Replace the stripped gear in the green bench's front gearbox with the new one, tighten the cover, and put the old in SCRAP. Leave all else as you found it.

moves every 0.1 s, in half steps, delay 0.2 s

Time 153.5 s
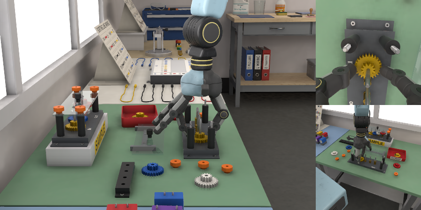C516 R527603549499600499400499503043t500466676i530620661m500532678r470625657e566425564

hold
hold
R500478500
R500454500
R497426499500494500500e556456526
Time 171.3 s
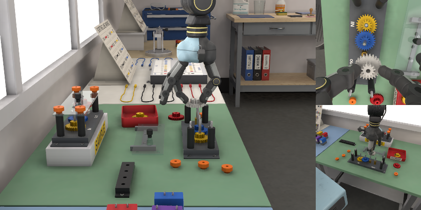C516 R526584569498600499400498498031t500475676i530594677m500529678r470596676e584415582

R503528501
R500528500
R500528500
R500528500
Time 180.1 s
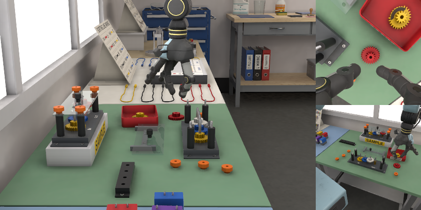C516 R514590616499600501437498578028t500474676i530624657m500525678r470625657e577427597

R498520501501514502500
R500508500
hold
hold
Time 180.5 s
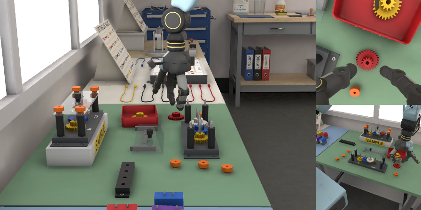C516 R513601618500600501465499594042t500467676i530624657m500532678r470625657e570433596

R499512498
R499524498
R499530498
R500528500
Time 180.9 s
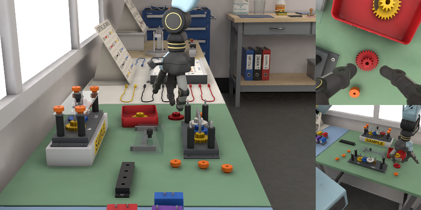C516 R513601618499600501465499594042t500467676i530624657m500532678r470625657e570434596

R502524499
R500518500
hold
hold
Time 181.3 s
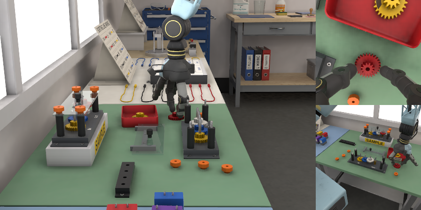C516 R513607618500600501465499594042t500467676i530624657m500532678r470625657e567438597

hold
Rt500504500m500497500
Rt500505500m500495500
Rt500505500
Rt500505500m500495500
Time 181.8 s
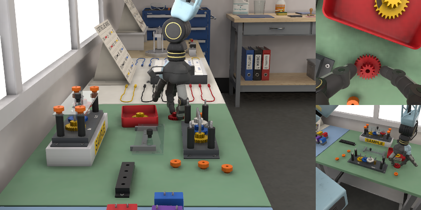C516 R513609618499600501465499594041t500467676i530624657m500531678r470625657e566438597

Rt500505500m500501500
Rt500505500m500501500
Rt500505500
Rt500505500
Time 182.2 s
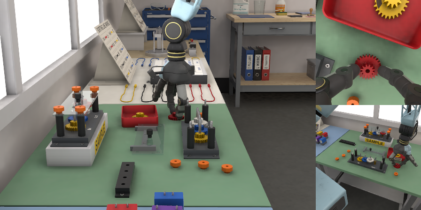C516 R513608618499600501465499594033t500472676i530624657m500528678r470625657e566438597

Rt500502499i500499501m500494498
Rt500505498i500494505m500488497r500496503
Rt500507497i500493506m500483495r500492507
Ri500492506
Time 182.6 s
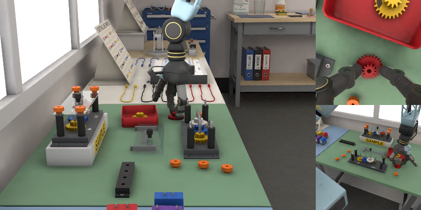C516 R513608618499600501465499594031t500476676i530624657m500530679r470625657e566438597

Ri500492506r500492506
Ri500492506r500492506
Ri500492505r500492506
Ri500492505r500492505
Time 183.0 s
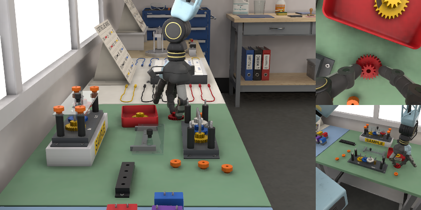C516 R513609618499600501465499594031t500475676i530615664m500529678r470616664e566438597

Ri500492505r500494504
R500494500i500492505r500497502
R500480500i500492505r500496502
R502460499500490500500i500494503r500498501
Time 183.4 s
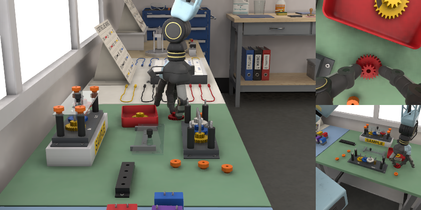C516 R513609618499600501465499594031t500475676i530606671m500529678r470606671e566438597

R501442497500474500500e540462505
R503426489500456500500r500497501
R510416476500438500500i500498501
R517418456500424500500
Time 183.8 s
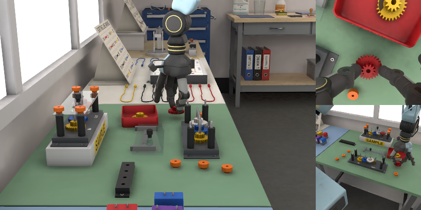C516 R513603618499600501460498592031t500475676i530598675m500529678r470604673e571433597

R523428439499416498500i500498501r500496502
R529448424499414498500r500495502
R532468413497416499500
R534486412497426499500e528480496
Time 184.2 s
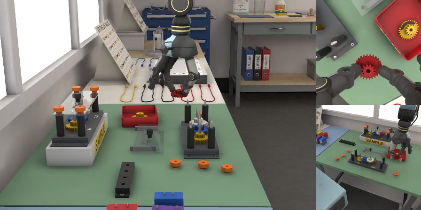C516 R516585610498600501418498557031t500475676i530596676m500529678r470600674e584422596

R530496419499440498500e516488496
R524504436499458498500e506494494
R516508459499476498500
R509510479497490499500
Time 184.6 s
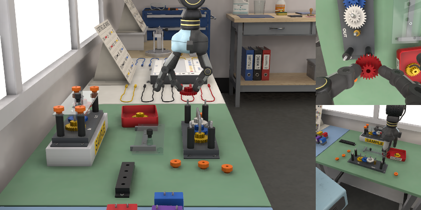C516 R522581594498600500401498512031t500475676i530595676m500529678r470595676e590416594

hold
hold
R500500500500500500500
hold
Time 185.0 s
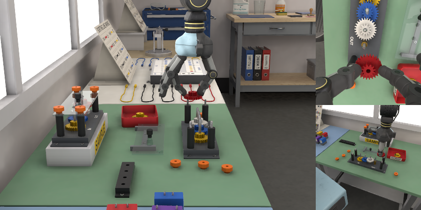C516 R525582586499600499400499495031t500475676i530595676m500529678r470595676e589416593

hold
R506500485
R511504471
R514512460
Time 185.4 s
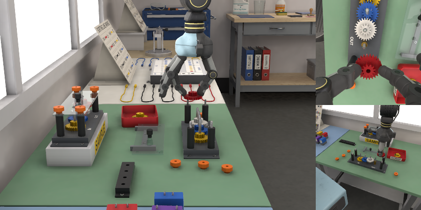C516 R525582586499600499400499495031t500475676i530595676m500529678r470595676e589416593

R515522462
R511526475
R505526488
R502526499
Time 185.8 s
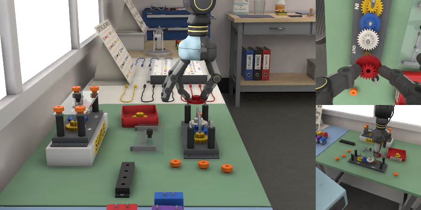C516 R527584580499600499400499495031t500475676i530595676m500529678r470595676e587416589

R500524500
R500524500
R500522500
R500522500
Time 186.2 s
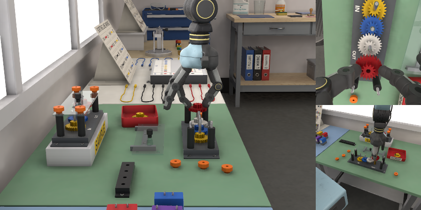C516 R528590578499600499400499495031t500475676i530595676m500529678r470595676e583419588

R500520500
R501514502
hold
hold
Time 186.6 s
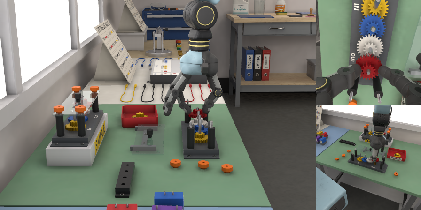C516 R528595578499600499400499495031t500475676i530595676m500529678r470595676e579422588

hold
Rt500507497i500502499m500486496r500502499
Rt500501499i500514492m500493498r500514493
Rt500494499i500517490m500500499r500517491
Rt500492500i500522485m500503500r500521487
